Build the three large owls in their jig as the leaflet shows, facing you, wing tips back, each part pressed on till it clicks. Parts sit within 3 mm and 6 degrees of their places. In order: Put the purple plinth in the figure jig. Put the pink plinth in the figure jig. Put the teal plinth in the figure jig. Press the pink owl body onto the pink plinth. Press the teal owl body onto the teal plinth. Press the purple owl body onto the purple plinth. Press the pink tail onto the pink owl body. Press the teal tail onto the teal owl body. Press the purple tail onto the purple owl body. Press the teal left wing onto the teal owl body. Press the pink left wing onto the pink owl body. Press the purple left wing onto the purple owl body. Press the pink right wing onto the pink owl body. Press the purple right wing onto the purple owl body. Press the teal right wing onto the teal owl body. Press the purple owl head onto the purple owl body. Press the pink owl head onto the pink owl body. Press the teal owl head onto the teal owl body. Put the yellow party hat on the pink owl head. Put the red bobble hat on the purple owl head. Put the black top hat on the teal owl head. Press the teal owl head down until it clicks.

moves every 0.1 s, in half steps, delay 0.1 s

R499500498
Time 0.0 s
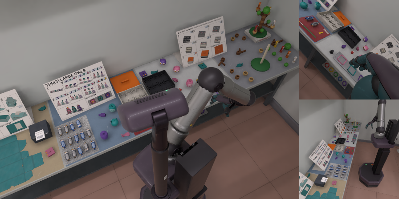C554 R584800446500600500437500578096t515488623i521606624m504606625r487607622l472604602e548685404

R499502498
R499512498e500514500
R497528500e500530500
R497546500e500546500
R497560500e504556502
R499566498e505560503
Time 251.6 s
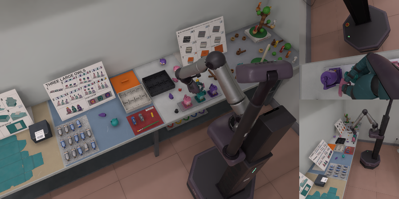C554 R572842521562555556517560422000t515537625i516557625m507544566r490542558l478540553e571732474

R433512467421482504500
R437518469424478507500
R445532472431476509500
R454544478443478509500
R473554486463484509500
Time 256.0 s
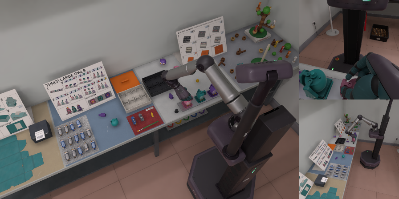C554 R554857511553582521537500407007t515531625i515563625m507544569r490542563l478540557e565754491

R500500497i500495500
Rt500503500i500497500r500499502
Rt500506498i501494498m500501500l500500499
Rt500507498i501493498m500500497r500500497l500500497
R503500498
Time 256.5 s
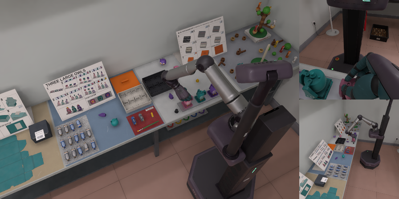C554 R554857511553582521537500407000t515536624i516558625m506544574r490540566l479539559e564755491

Rm500500497l501500497
R503502498m500500497r500500497
R502504499m500500497l500500498
Ri501496499m500500497r500501498l500501498
R503504500t501507498i501495499m500500497r500501498
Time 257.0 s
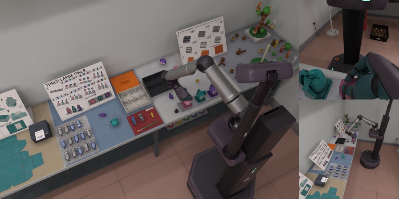C554 R554858511553582521537500407000t515536624i516557625m506544569r490540561l479540555e564755491

R504504499t501509497i501494498m500500497l500501498
Rt501510497i501492497m500500497r500501498l500501498
Rt500511497i501491497m500500497r499501498
Rt500512496i501490496r499501498l500501498
Rt501513496i502489496m500501498r500501498
Rr500501498
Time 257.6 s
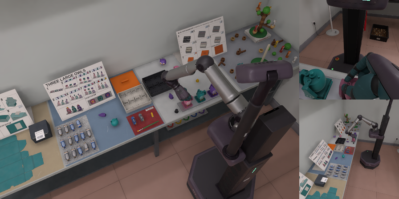C554 R554858511553582521537500407000t516537624i516557625m506544564r490542558l478542552e564755491

Rt500507498i501494498r500500499
R502500499t499500500i499500500m500499501r500499501l500500501
R502496499t499498500i499502500
R502492499t500496500i499504500r500500501
R504490499t500496500i500504500
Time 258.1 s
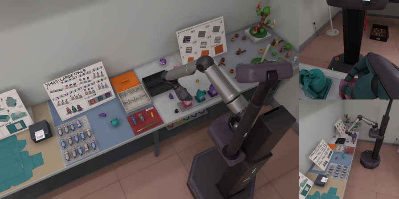C554 R553858511553582521537500407000t516536625i516558625m506544564r490541558l478542552e564755491

hold
Ri500501500
Rt500499500m500500502r500500502l500500501
Rm500500504r500500504l501497503
Ri500501500r500499503l500498503
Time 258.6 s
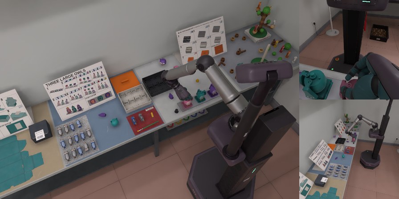C554 R554857511553582521537500407005t516532625i516561625m506544565r490541559l478542553e565754491

R502494499500502500500t499498500i499503500r500500502l500499502
R500476500503504500500m500498504r500500502l500500502
R496458501507508502500m500498504r500500502e508470484
R484454505523518507500t500499500r500500502
R471464508541530513500m500501502r500500502l501500502
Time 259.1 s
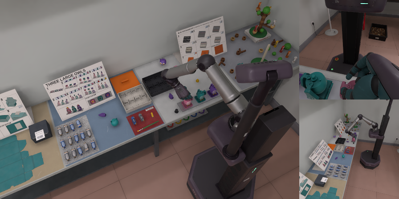C554 R553852511553582522533504406008t515530625i515564625m506542572r490541563l478540557e566750489

R459476512556538522500r500500502
R451484516563542531500
R451490516560540544500m500501501r500499501l500500501
R451492516556538555500m500501501r500499501
R454496516547534565500m500501501l500499501
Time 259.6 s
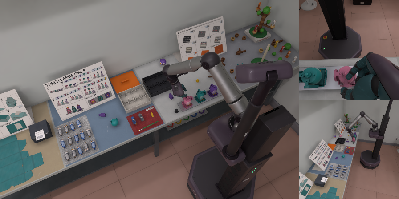C554 R543849515543580542501546411009t515530625i515564625m507543573r490540566l479540559e570738480

R457496516537530573500
R461500515527528578500
R466504515518526583500
R470510514512526585500
R473514514506526585500
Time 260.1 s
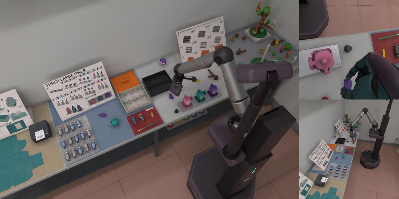C554 R534850518513585551461552424009t515530625i515564625m507544574r490540566l479539559e582728478

R476522514500528584500
R477528516498528581500
R480538516494528576500
R481544515494526569500
R484550512494522556500
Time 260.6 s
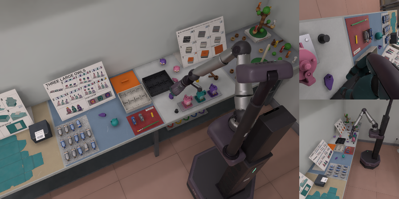C554 R527856521476582552427520435009t515530625i515564625m507544574r490540566l479539559e611737498

R487554510497516541500
R492546503499510524500
R496530501500504513500
R499512498
hold
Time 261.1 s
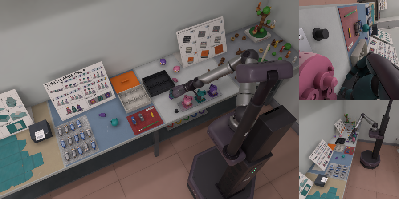C554 R524865522463577553418501442009t515530625i515564625m507544574r490540566l479539559e633768513

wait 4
R500500497
hold
hold
hold
R491488502
R481478505
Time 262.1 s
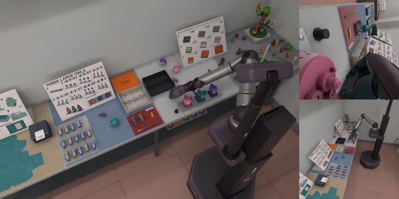C554 R524865522463577552419500442009t515530625i515564625m507544574r490540566l479539559e634770513

R472470510
R472470510
R481478508
hold
hold
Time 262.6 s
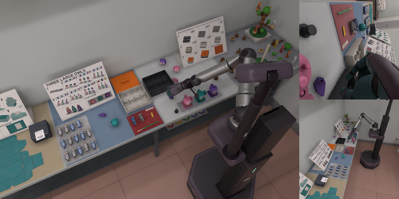C554 R519861524463577552419500442009t515530625i515564625m507544574r490540566l479539559e629765513

hold
hold
R508516497
R516532495
R527548492
R531550491
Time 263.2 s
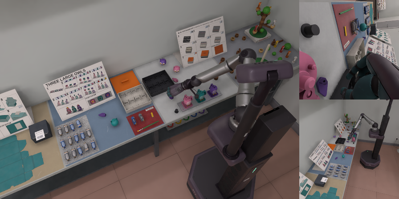C554 R520863524463577552419500442009t515530625i515564625m507544574r490540566l479539559e630766513

R524544491
R513534494
R505528496
R502526499
R502524499
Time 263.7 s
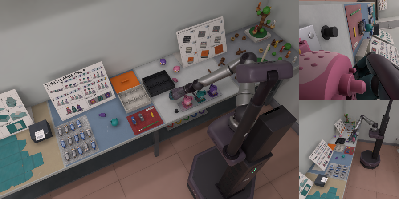C554 R524872523463577552419500442009t515530625i515564625m507544574r490540566l479539559e634776515

R502524499
R502516499
hold
hold
hold
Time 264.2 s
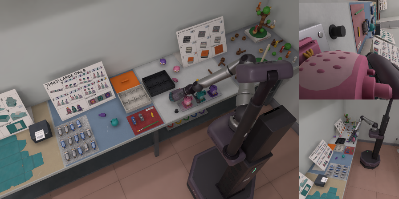C554 R524875523463577552419500442009t515530625i515564625m507544574r490540566l479539559e634780516

Rt500506500i501495500
hold
Ri501495500
Rt500505500i500495500
Rt500505500i500495500
Rt500501500i500494500
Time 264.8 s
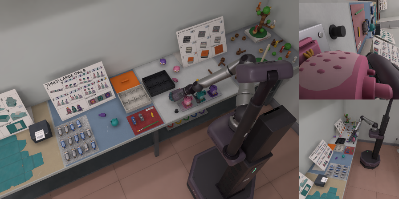C554 R524875523463577552419500442000t515536625i516559626m507544574r490540566l479539559e634780516

Rt501504498i501496498
Rt501509497i502492497m500500498r500501498l500501498
Rt501514495i502490495m500500497r500500497l501500497
Rm500500497l501501497
Ri501488496m500500497r500500497l501501497
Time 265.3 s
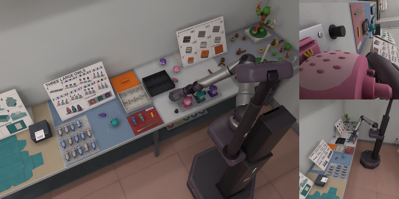C554 R524875523463577552419500442000t515537624i516558625m507544572r490540564l479539557e634780516

R502496499t502512496i502488496m500500497r500500497
R502492499m500500497r500500497l500500498
R502482499m500500497r500500497l500500498
R502474499
R502460499m500500497r500501497l500501498
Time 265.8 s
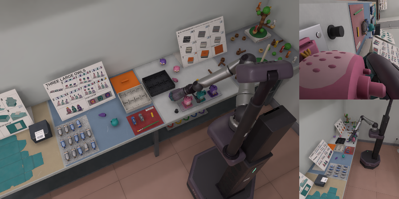C554 R524873523463577552419500442000t515537624i517557626m507544567r490540559l479540553e634778515

R500452500
R499450498m500500497l500501498
R500456497r499501499
R500470497
Rm500501499r499501499
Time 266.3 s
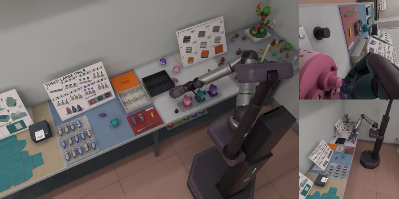C554 R524865523463577552419500442000t515537624i517557626m507544564r490541557l478541551e634770513

hold
hold
hold
R504472499500500497500t502510497i501490496r500501499
R508444501501498492500t503509497i501491497
R518416501502492480500
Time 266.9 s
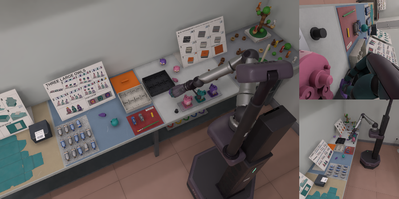C554 R524861523464577552419501442000t515537624i516558625m507545563r490542556l478541551e633763511

R530404502505488468500t502508498i501492498r500501500
R545406505505484452500t501507498
R559412507506480437500m500500501r500500501l500500501
R569424509504478428500
R576436511503480421500i501493497
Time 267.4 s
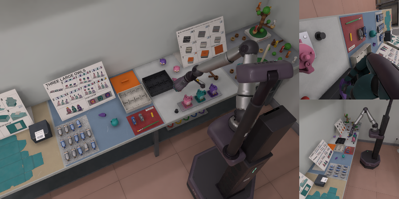C554 R533846523481583552429525434000t516537624i516557626m507545563r490543556l478541551e619734495

R582450514501482418500r500500501
R588462514500482416500t500507498m500499501e402474438
R594472515494484415500i501493498l501500501e415498468
R598480517490484416500
R603490518482484417500
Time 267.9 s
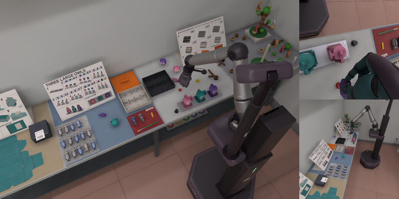C554 R550837526520583551462555426000t515537624i516558625m507544565r490543558l478541552e598721477

R607496519478484421500
R615502519469482425500
R617506519462482430500
R623512520453480438500
R625518519448476444500
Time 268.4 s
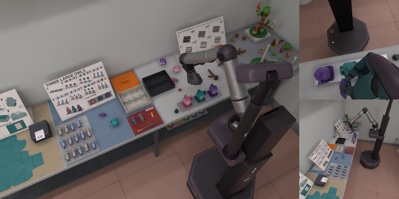C554 R573836529555572542500550413000t515537624i516558626m507544565r490543558l479541553e587729482

R626528520443472454500
R623540517442470462500
R609560515446472471500
R587578510458474480500
R556584506472482487500t501505499i501494498
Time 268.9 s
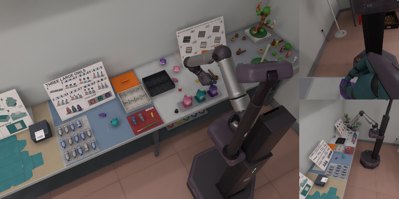C554 R599845533569567527530507405000t515537624i516558626m507544565r490543558l479541553e585746498

R531576501m500500501r500499501
R513554500t501504499i501495499l500499501
Rm500500502r500499501
Rr500500501l500499501
Rm500500502r500500501
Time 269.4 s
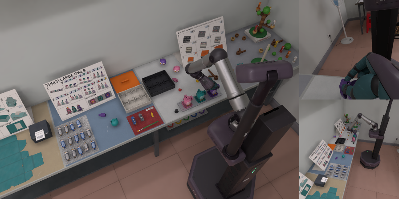C554 R603856534571566525534500406000t515537625i516557626m507544567r490542559l478540554e584754502

R502500499r500500501l501500501
hold
R502500499500498500500
R498504501498496497500t501505498i501494498
R497508502495492497500
R500510503
R503508500m500500499
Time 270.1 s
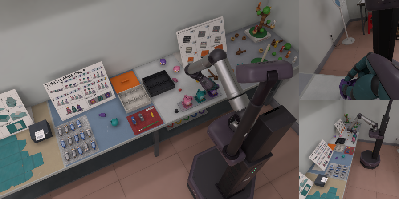C554 R603857534571566526536498407000t515536624i516557626m507544568r490542560l479540554e583755503

R503506498
R503506498
hold
hold
hold
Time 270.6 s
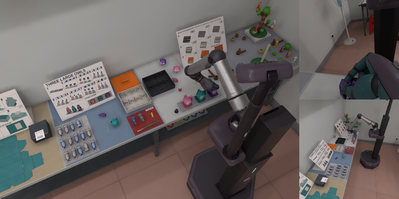C554 R603858534571566527537498407000t516536624i516557626m507544567r490542560l479540554e583756503

Rt500504499i500497499
Rt500501500i500499500
Rt500498500i500501500
Rt500496500i500503500
Rt500495500i500504500
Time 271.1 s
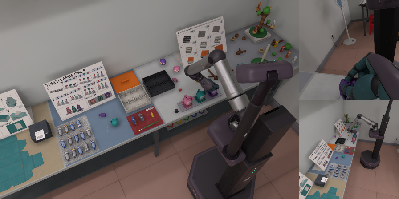C554 R603858534571566527537498407001t516535624i516558626m507544567r490542560l479540554e583756503

hold
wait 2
R502498499
R504496499504504499500t499500500m500500502r500500502l500500502
R506494501507506499500i499500499r500498503l500499504
Rr500499504l500499504
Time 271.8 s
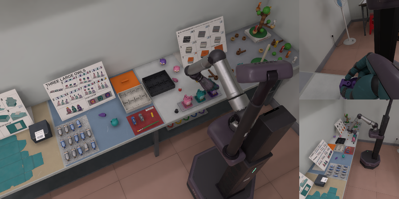C554 R603858534571566527537498407007t516531624i516562626m507544567r490542561l479540555e583756503

Rm499500502r500499503
Rm499500502r500500502
Rr500500502l500500501
Rm500500502
Rt500502500i500499500m500500504
Rt500505500i501497500
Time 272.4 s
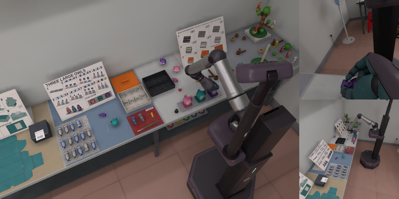C554 R603858534571565527535500406007t515531624i515562625m506544571r490540566l478539559e583756503

hold
R503498498t499500500i500498500
Rt500504499i500496499
R503500498t501509497i501492497m500500497r500500497l501500497
Rt501507498i501495498
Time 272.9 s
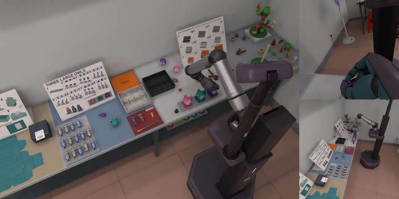C554 R603857534571565527535500406001t515535624i516558625m506544574r490540566l478539559e583756503

R502504499t500504499m500500497r500500497
R502504499t500504499m500500497r500500497l500500498
R502504499m500500497r500500497l500500498
R502504499t500506498i500496499m500500497r500500497l500500498
Rt500507498i500495499m500500497r500500497l500501498
